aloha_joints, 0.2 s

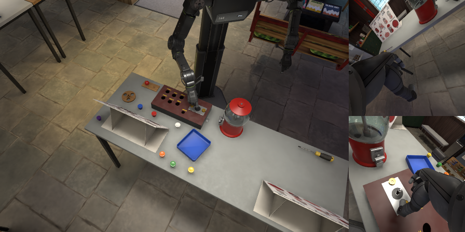R joints -4 23 -1 99 30 -64 18, 448 -268 927, -13 29 -95, 97 -14 -17, 31, tips 13 10 91, 12 71 94, 5 37 62, -9 34 55, -18 33 50. L joints -50 65 7 114 48 -22 5, 308 375 952, 0 0 -100, -94 35 0, 33, tips 13 -8 92, 13 -70 93, 5 -37 62, -8 -34 55, -18 -33 50. Torso joints 940. Base. Camera 1244 -587 2090, -53 11 -84, 21 98 0
[-0.878, 1.137, 0.120, 1.994, 0.841, -0.378, 0.087, 0.41, 0.013, -0.008, 0.092, 0.013, -0.070, 0.093, 0.005, -0.037, 0.062, -0.008, -0.034, 0.055, -0.018, -0.033, 0.050, -0.068, 0.406, -0.026, 1.722, 0.518, -1.111, 0.316, 0.39, 0.013, 0.010, 0.091, 0.012, 0.071, 0.094, 0.005, 0.037, 0.062, -0.009, 0.034, 0.055, -0.018, 0.033, 0.050, 0.940, 0.000, 0.000, 0.000]

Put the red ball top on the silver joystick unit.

[-0.879, 1.137, 0.121, 1.995, 0.841, -0.378, 0.087, 0.41, 0.012, -0.008, 0.092, 0.013, -0.070, 0.092, 0.005, -0.037, 0.062, -0.008, -0.034, 0.055, -0.018, -0.033, 0.050, -0.220, 0.495, 0.066, 1.859, 0.603, -1.106, 0.271, 0.36, 0.013, 0.011, 0.091, 0.012, 0.068, 0.092, 0.005, 0.037, 0.061, -0.009, 0.034, 0.055, -0.017, 0.033, 0.049, 0.940, 0.000, 0.000, 0.000]
